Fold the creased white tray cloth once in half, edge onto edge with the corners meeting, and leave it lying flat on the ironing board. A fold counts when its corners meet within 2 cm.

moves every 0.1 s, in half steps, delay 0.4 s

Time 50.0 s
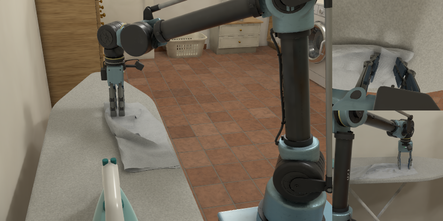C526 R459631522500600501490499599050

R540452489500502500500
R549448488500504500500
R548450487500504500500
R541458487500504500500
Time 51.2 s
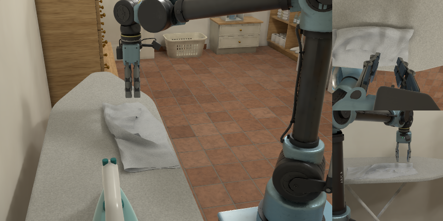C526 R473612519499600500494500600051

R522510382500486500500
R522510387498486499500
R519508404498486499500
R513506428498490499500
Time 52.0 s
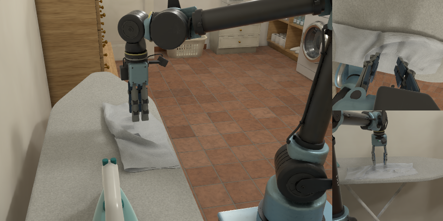C526 R481617480500600501476499597051

R497502501500498500485
R480514509500494500500
R462528519500492500471
R455534524499490502500
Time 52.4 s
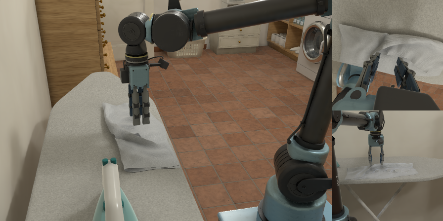C526 R481617480500600500476500597051

R458534523499490502500
R473532514
R490530501
R500524496
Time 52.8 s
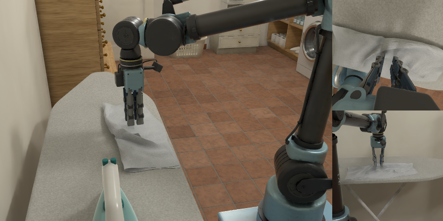C526 R474622484500600500470500596020

R502518497
R501514498
R499508497
R499502497
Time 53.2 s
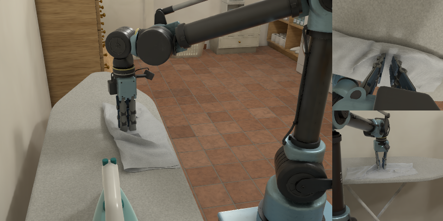C526 R471629486500600500468500595020

hold
hold
R505502503
R510500511500498500500
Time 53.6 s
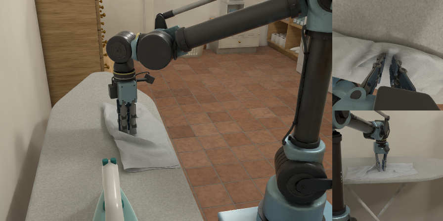C526 R471631486500600500468500595020

R516500517500496500500
R520500521
R523500523502498501500
R521500522502496501500
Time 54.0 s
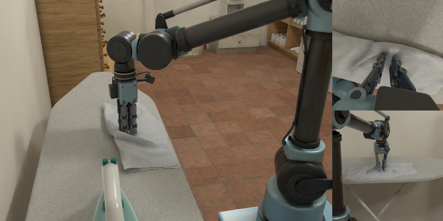C526 R472631487500600500468500595020

R515500514
hold
R503500499501500498500
R501500498
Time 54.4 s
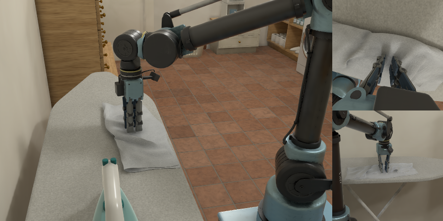C526 R476631492499600500465500594020

hold
R501500498
R506500501
R513500506
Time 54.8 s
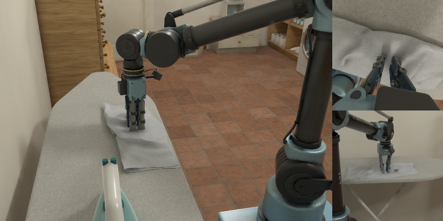C526 R477631493500600500465500594020

R522500511
R525500513
R523500512
R516500508
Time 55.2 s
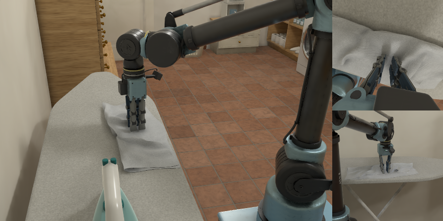C526 R478631493500600500465500594020

R510500503
R504496500
R503488499
R501478498
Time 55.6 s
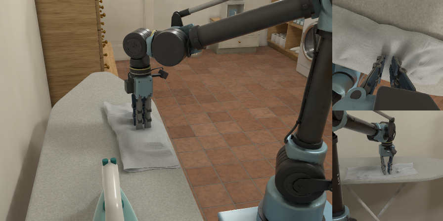C526 R482631496500600500465500594020

R501466498
R498456503500502500494
R485450533500514500500
R471450567500526500491
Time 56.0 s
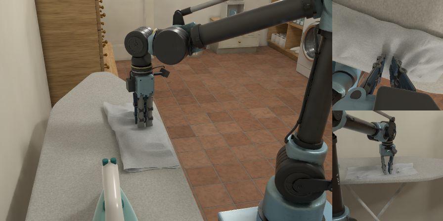C526 R483628496500600500465500594020

R465468584500534500500
R464490586500538500494
R470504573502534501500
R477508556503526499500
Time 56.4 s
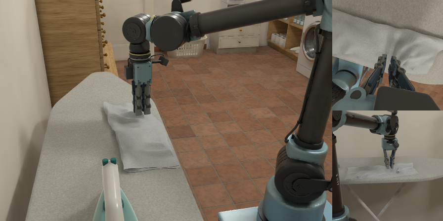C526 R480618504500600500474500597006

R488506530503514499500
hold
hold
R500498496500500500500
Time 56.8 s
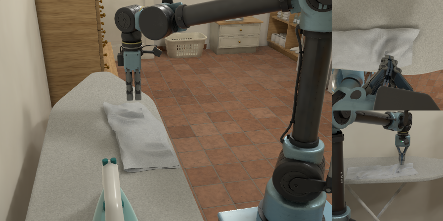C526 R473618520500600500499500600000

R499502497500502500500
R498518503500510500500
R498534508500520500500
R499542506500520500500
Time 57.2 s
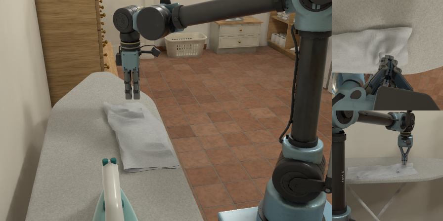C526 R473618522500600500500500600000

R499538502500514500500
R499530497500508500500
R499522497
R499516497
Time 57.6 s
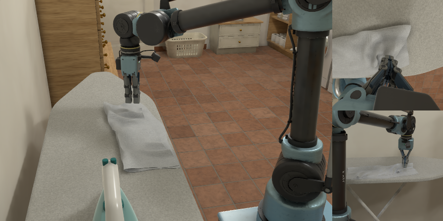C526 R472625523500600500512500599000

R501510498
hold
hold
hold
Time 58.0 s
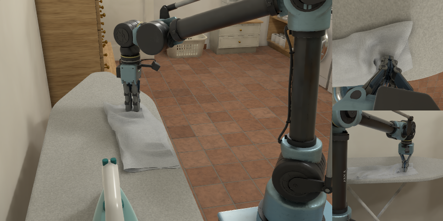C526 R472631523500600500515500599000

R502500504500494500500
R503500511500486500500
R502500520500478500500
R502500527502470501500
